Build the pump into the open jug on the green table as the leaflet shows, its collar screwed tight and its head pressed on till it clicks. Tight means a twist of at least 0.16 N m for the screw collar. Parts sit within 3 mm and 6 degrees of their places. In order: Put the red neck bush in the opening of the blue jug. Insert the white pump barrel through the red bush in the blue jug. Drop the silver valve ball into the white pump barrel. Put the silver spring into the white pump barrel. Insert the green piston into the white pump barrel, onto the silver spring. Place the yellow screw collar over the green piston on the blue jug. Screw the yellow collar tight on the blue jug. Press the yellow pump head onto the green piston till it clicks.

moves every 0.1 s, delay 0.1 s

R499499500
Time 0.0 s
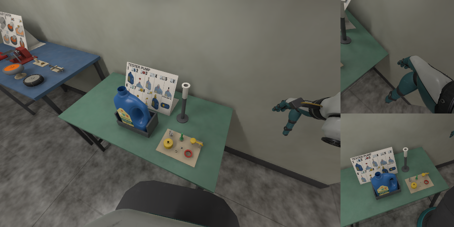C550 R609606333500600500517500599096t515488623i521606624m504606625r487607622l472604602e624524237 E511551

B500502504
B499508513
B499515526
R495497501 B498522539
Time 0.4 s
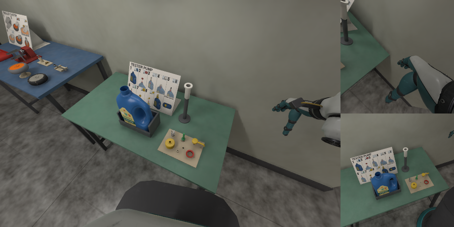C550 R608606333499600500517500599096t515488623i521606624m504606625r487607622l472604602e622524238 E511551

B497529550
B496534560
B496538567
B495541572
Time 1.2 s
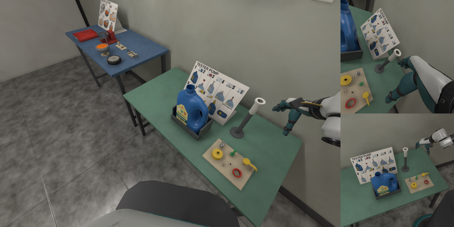C550 R609606333500600500517500599096t515488623i521606624m504606625r487607622l472604602e624524236 E511550

B496534559
B497528549
B498521538
B499514526
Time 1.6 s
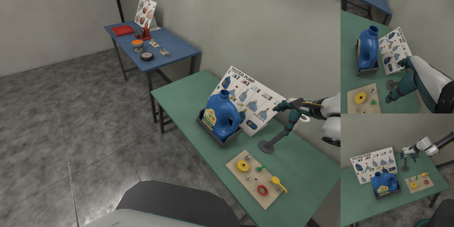C550 R610606333500600500517500599096t515488623i521606624m504606625r487607622l472604602e625524236 E511550

B499507512
hold
hold
hold
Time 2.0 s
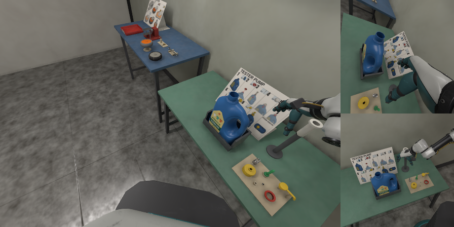C550 R609606333500600500517500599096t515488623i521606624m504606625r487607622l472604602e624525237 E511551

hold
hold
hold
hold
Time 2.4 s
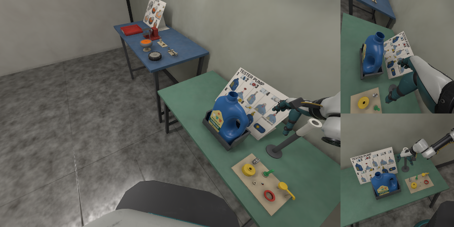C550 R609606333500600500517500599096t515488623i521606624m504606625r487607622l472604602e624524237 E511551

hold
E496500
E478499
E447498
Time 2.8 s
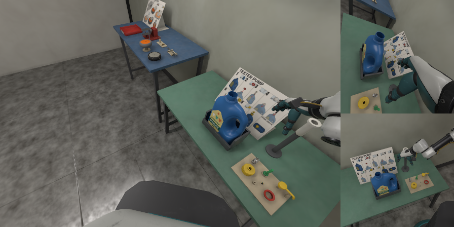C550 R606606336500600500515500599096t515488623i521606624m504606625r487607622l472604602e624524240 E509550

E413497
E388497
E376496
E380496
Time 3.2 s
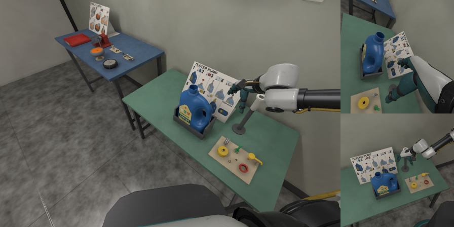C549 R564606366500600500479500598096t515488623i521606624m504606625r487607622l472604602e614524282 E489550

E400497
E434498
hold
hold
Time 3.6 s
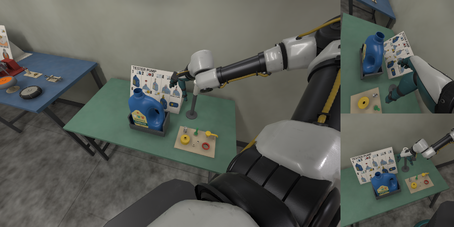C549 R504606380500600500441500581096t515488623i521606624m504606625r487607622l472604602e584525324 E465549

hold
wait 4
Rm500497500
Ri498500500m500480498r500487501l500497502
Ri496500500m500453483r500460494l502476507
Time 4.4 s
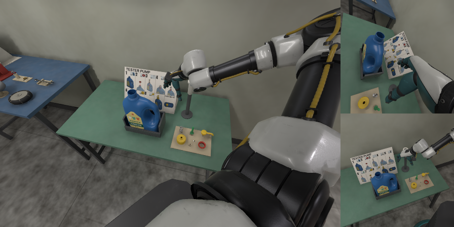C548 R502606380500600500440500580096t515488623i521606624m504604625r487606622l472604602e582525325 E464549

Ri495500500m502445459r502440468l506444494
Rm503462455r503450451l507440465
Ri498500500m502486468r503477455l504464454
Rl501492468
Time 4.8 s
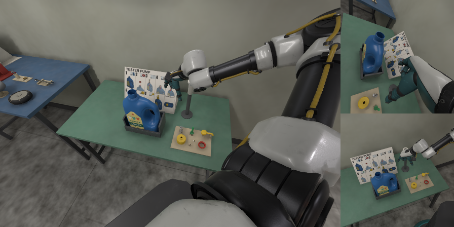C548 R502606380500600500440500580071t515488623i516604624m506545582r490541582l478540583e582525325 E464549

Rl500501486
Rr500500497
R499499499l501500497
R500501500
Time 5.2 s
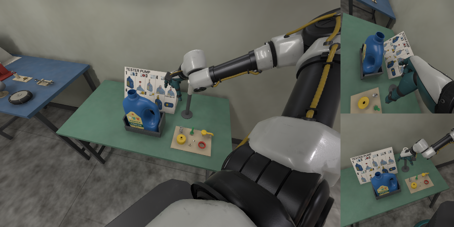C548 R502606380500600500440500580072t515488623i515606624m506544574r490540567l478539561e582525325 E464549

R502505501500501501500
R505509502500502502500
R508512502501502502500
R511516502501503502500
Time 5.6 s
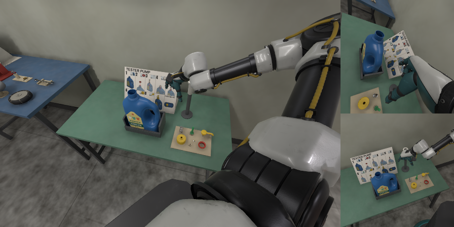C548 R504610381498600500441499581072t515488623i515606624m506544574r490540566l479539560e585530325 E464549

R513520502501504502500
R515524502500504503500
R518528501500505503500
R521531499501506502500
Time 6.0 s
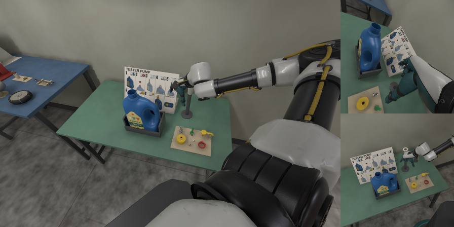C548 R510619382494600501446496584072t515488623i515606624m506544574r490540566l479539560e592544322 E464549

R523534496501507502500
R526537494501508501500
R527539490500508501500
R528541487500508500500e513541471
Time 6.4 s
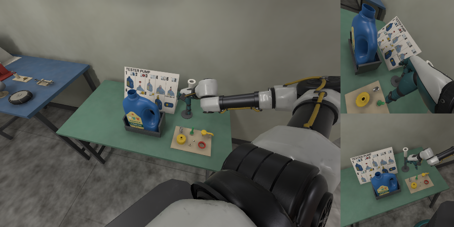C548 R519633381492600502454494589072t515488623i515606624m506544574r490540566l479539560e597558315 E464549

R528540483500508499500e510537469
R529541480500509499500
R528539477499509499500
R527537475499508498500
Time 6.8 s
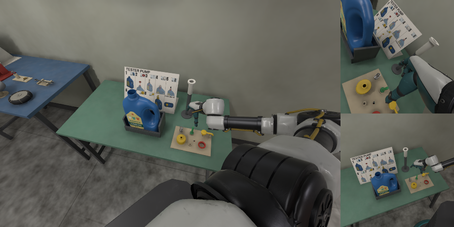C548 R532651375492600503466495594072t515488623i515606624m506544574r490540566l479539560e602575301 E464549

R524534474499507497500
R522530474499507497500
R519527475499506497500
R515522478498505497500
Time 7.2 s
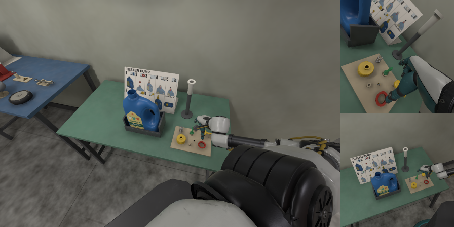C548 R544668363497600502478497597072t515488623i515606624m506544574r490540566l479539560e603588284 E464549

R512518481498504498500
R509514484499503498500
R507510488
R503504494500501499500
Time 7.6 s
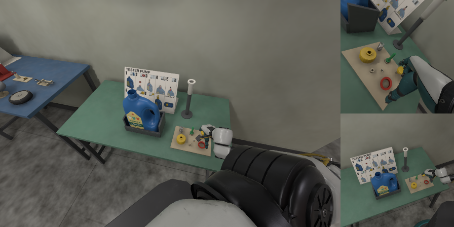C548 R550676355500600500483500599072t515488623i515606624m506544574r490540566l479539560e602592276 E464549

R500500498
R498499500
hold
hold
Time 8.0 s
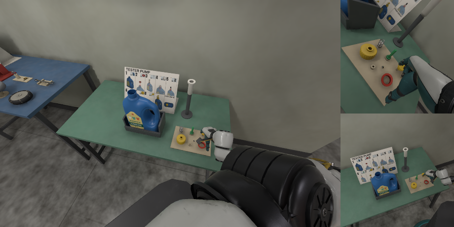C548 R551677354500600500484500599072t515488623i515606624m506544574r490540566l479539560e602593275 E464549

hold
hold
R498498500
R498497500
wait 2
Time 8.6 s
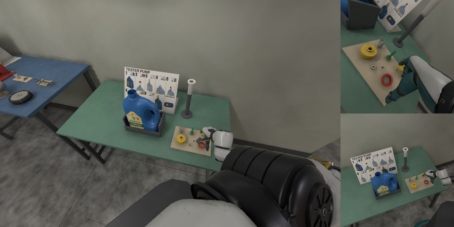C548 R550677354500600500484500599072t515488623i515606624m506544574r490540566l479539560e602593275 E464549

hold
R499507500t500511502i500489502
R499515501t500512501
R498519501501500500500t500514501i500487501
R498520501t500505500i500496500
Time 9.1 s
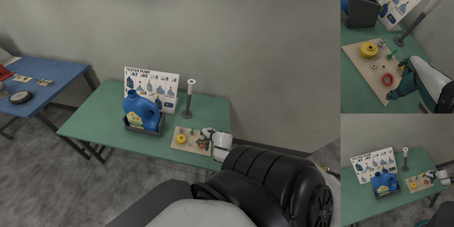C548 R551680354500600500484500599058t515497625i515596626m506544574r490540566l479539560e600597273 E464549

R499519500t500510501i500489501m500500499r500501498l500500499
R499516500t500504500i500497500m500499500r500500499l500500499
R499513500m500499500l500501500
R499510500t500501499i500501499l500500501
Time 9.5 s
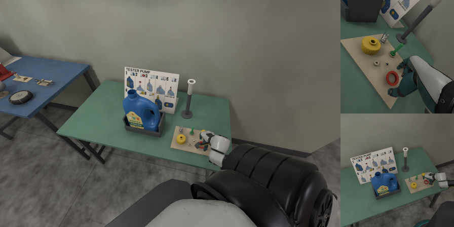C548 R551690354500600501484499599043t515507625i515586626m506543574r490540565l479539559e592607267 E464549

R499505500t501519498i501481498m500500498r500500499l500500499
Rt499500500i499500500m500501500r500500501l500499500
Rt499495500i499505500
Rt499489500i499511500l500500501
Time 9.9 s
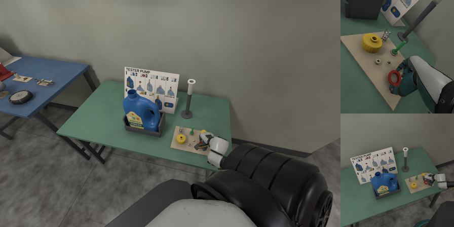C548 R550692354500600501484499599034t515513625i515581626m506543574r490540566l479539559e590609267 E464549

Rt500495500i500504500
Rt500505500i500496500
Rt500506500i500496500
hold
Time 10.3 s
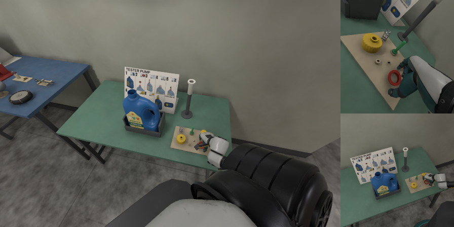C548 R550692354500600501484499599041t515509625i515585626m506544574r490540566l479539560e590609267 E464549

Rt500504500i500496500
hold
Rt500503500i500496500
Rt500503500i500495500
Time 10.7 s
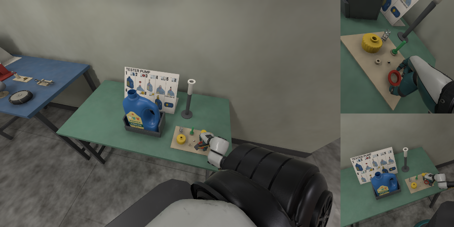C548 R550692354500600501484499599034t514514624i515581626m506544574r490540566l479539560e590609267 E464549

Rt500503500i500495500
Rt500504500i500495500
Ri500497500
Rt501503499i501495499r500500499l500500499
Rt501507499i501491499m500500498r500500497l500501498
Rt501511499i501487498m500500497l501500497
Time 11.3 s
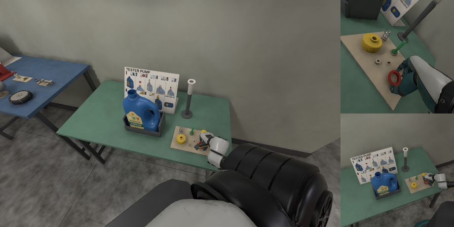C548 R550692354500600501484499599029t514516624i515576626m506544574r490540566l478539560e590609267 E464549

Ri501489498m500500497r500500497l501501497
Rt501513498i501488498m500500497r500500497
Rm500500497r500500497l501500498
Rm500500497r500500497l500500498
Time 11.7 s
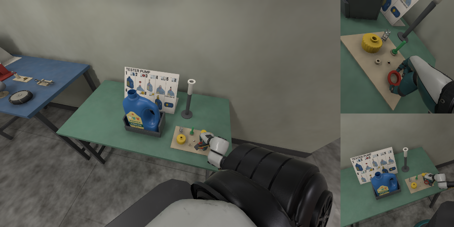C548 R550692354500600501484499599028t515517624i515574625m506544570r490540562l479540556e590609267 E464549

R499496501
R499492501m500500497r500500497l500500498
R499486500499500500500
R497480500m500500497r500501498l500501498
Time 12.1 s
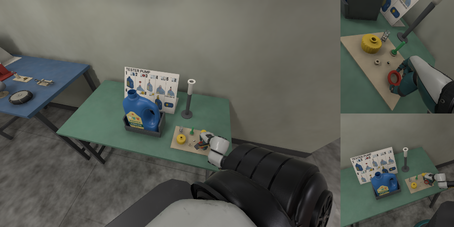C548 R551690354500600501484499599028t515517624i515575625m506544567r491540559l479540553e593606268 E464549

R491470504499499500500
R483462508499498500500m500501497r499501499
R471460511500497500500
R461463514500497500500t500512498r499501499l500501499
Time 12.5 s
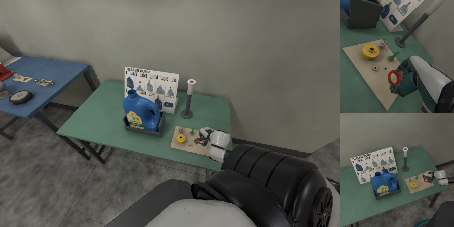C548 R546677356500600500482500598028t515517624i515575625m506545563r490541557l478541552e598599275 E464549

R457464516500496500500
R457464516500496500500
R458465516499496499500r500502499
R457466517499496500500
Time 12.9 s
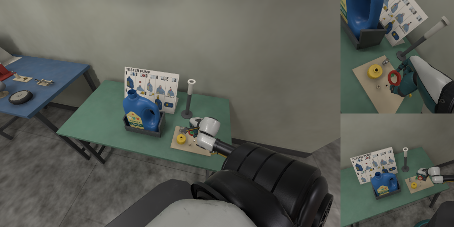C548 R530663362500600500477500597028t514517624i515575625m506545562r490541556l478542551e591606279 E464549

R457467517500495500500
R458466516500495500500
R458466516500496500500
R459467516500496500500
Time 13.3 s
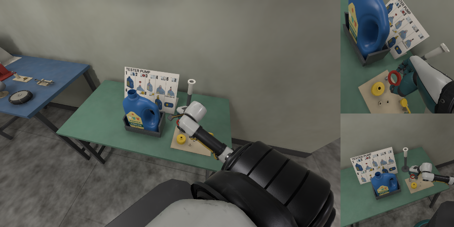C548 R510647370500600500470500595028t514517624i515575625m506545562r490543556l478542551e563622288 E464549

R459466516500495500500
R459466517501495500500
R459466517501496500500
R458466518500496499500
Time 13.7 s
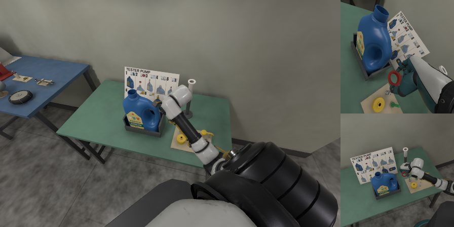C548 R493633377500600500463500593028t514517624i515575625m506545562r490543556l478542551e535625298 E464549

R458465518500496499500
R459465517500496500500
R460465516501496500500
R461467516501496500500
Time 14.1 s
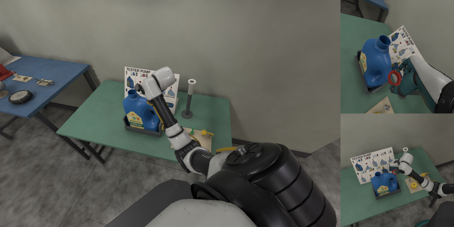C548 R475618385500600499457501591028t514517624i515575625m506545562r490543556l478542551e511616307 E464549

R459472515501497500500
R458478515500497501500
R462487512
R468493510501498500500
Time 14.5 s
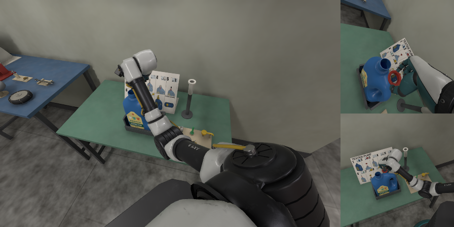C548 R457608392500600499453501588028t514517624i515575625m506545562r490543556l478542551e496603313 E464549

R475499507
R482502505
R490501502
hold
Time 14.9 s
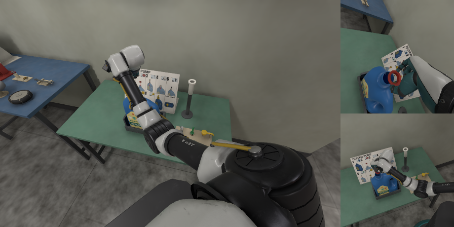C548 R447609395501600499452501587028t514517624i515575625m506545562r490543556l478542551e491599313 E464549

R500498499
hold
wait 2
R500498497
R501498497
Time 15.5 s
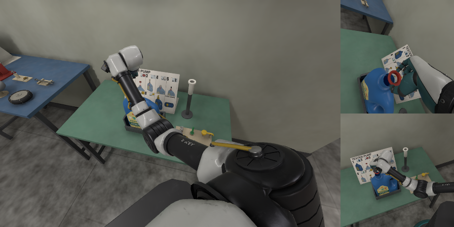C548 R447609395500600500452500588028t514517624i515575625m506545562r490543556l478542551e490599313 E464549

hold
hold
hold
R499499498
R498501498
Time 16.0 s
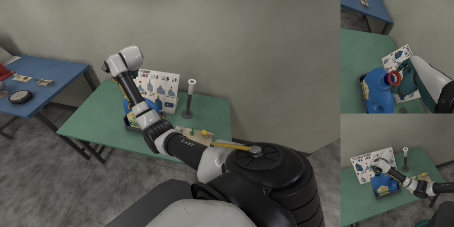C548 R447609395500600500452500588028t514517624i515575625m506545562r490543556l478542551e491599313 E464549

R498503498
R499503499
R499503499
R499504499
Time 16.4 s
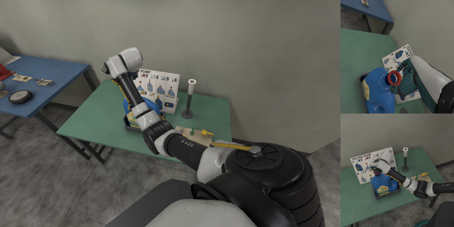C548 R447611395500600500452500588028t514517624i515575625m506545562r490543556l478542551e491600312 E464549

R499504498
R500504498
R500504498
R500504499
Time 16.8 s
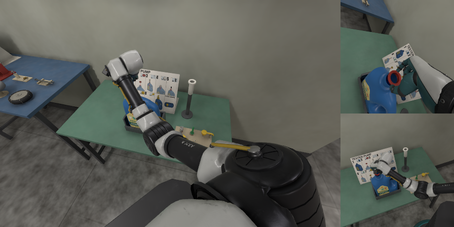C548 R446613395500600500452500588028t514517624i515575625m506545562r490543556l478542551e491601312 E464549

R499504499
R499503498
R500503498
R500503498
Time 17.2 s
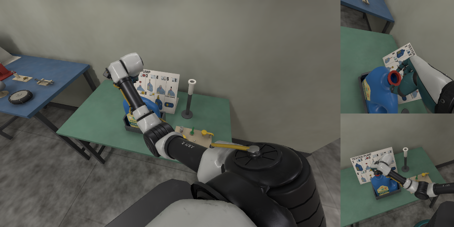C548 R446616395500600500452500588028t514517624i515575625m506545562r490543556l478542551e492602311 E464549

R500503499
R499504498
R500503498
hold
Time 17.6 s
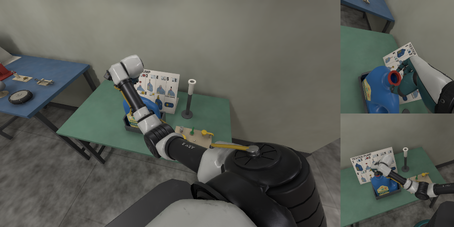C548 R446617395500600500452500588028t514517624i515575625m506545562r490543556l478542551e492603311 E464549

hold
Rt501509499i501491499
Rt500503500i500497500
Rt500499500i500501500
Rt500497500i500503500
Rt500495500i500505500
Rt500488500i500513500m500499505r500498504l501498502
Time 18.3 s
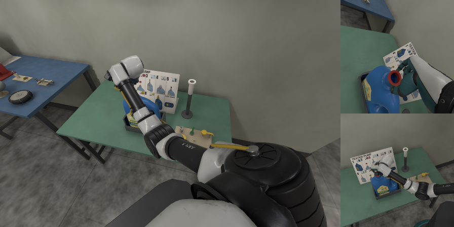C548 R446618395500600500452500588033t514514624i515578626m506545562r490543556l478542551e492603310 E464549

Rt501492500i501510500m500498507r500499504l500499503
Rm500499508r500498507l501498506
R499496498m500500506r500500504
R499487498m500500504r500500503l500500503
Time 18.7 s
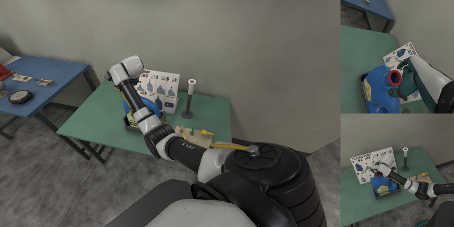C548 R446618395500600500452500588045t515506624i515588626m506543570r490541562l479540556e492603310 E464549

R502477499i499499500m500500503r500500502l500500502
R515475504r500500502l500500502
R530479509
R543487512r500499501
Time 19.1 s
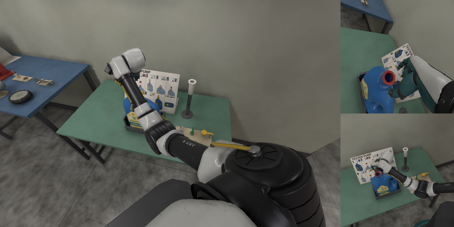C548 R453609397500600500452500588045t515506624i515587626m506543574r490541565l478539559e495601315 E464549

R550494513r500499501
R552498514
R552499514500499500500
R551499513
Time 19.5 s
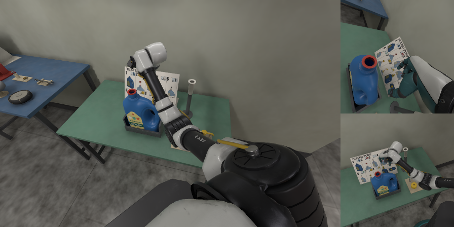C549 R475608404500600500451500587045t515506624i515587626m506543574r490540566l478539559e513603322 E464549

R553499513
R554498514
R555498515
R556498515
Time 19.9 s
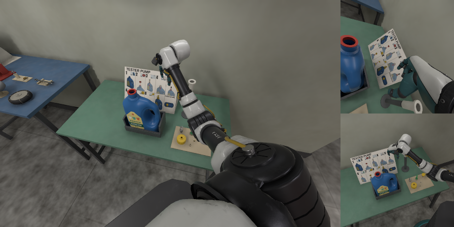C549 R495608410500600500451500587045t515506624i515587626m506543574r490540566l478539559e530602326 E464549

R556498514
R553498514
R549498513
R541497511
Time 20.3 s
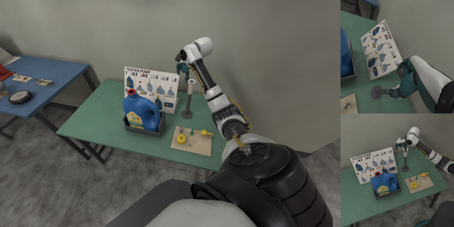C549 R518609417500600500451500587045t515506624i515587626m506543574r490540566l478539559e553596329 E464549

R533499509
R521505506
R511510502
R505508500
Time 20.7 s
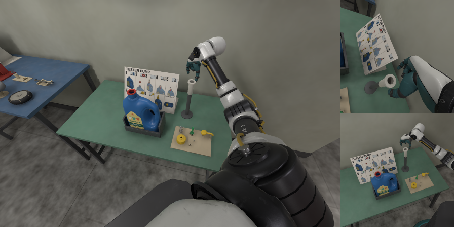C549 R531611421500600500451500587045t515506624i515587626m506543574r490540566l478539559e563590328 E464549

R501502499
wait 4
R499498498
hold
hold
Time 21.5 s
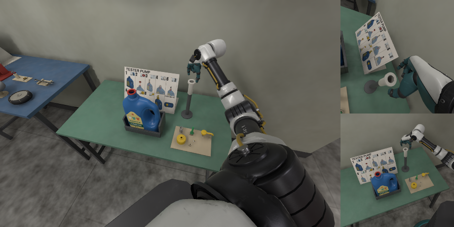C549 R531612421500600500451500587045t515506624i515587626m506543574r490540566l478540559e564590328 E464549

hold
Ri501501500m500500501
Rt500496501i502506501m499501512
Rt500490500i505512500m498515534
Rt500485499i506512499m499537546
Rt500487498i507512498m501557536
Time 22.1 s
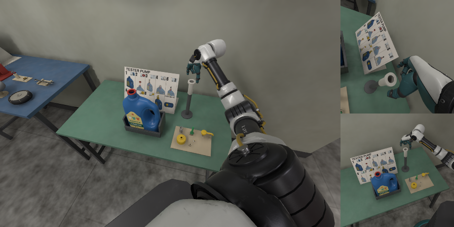C549 R531612421500600500451500587067t515496625i519598626m505557610r490540566l478539559e564590328 E464549

Rm502546516
Rm501528502
hold
Rm500504499
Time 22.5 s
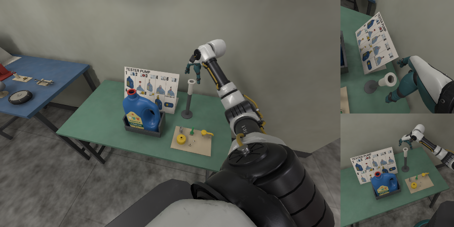C549 R531612421500600500451500587096t515488623i524606624m506606626r490540566l478539559e564590328 E464549

hold
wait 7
R499507499t500504501i500498501m500497500
R499515499t500517501i500488501m500488500
R499517499m500487500
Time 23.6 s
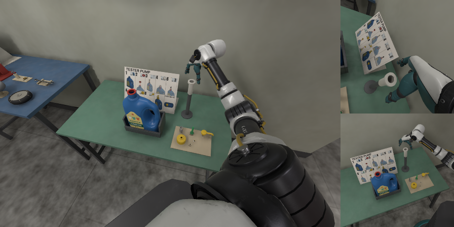C549 R531615422500600500451500587096t515491623i524604625m506605625r490540566l478539559e563592327 E464549

R500513499t500512500i500488500m500488500
R500507498i500496500m500495500
Ri500495500m500495500
hold
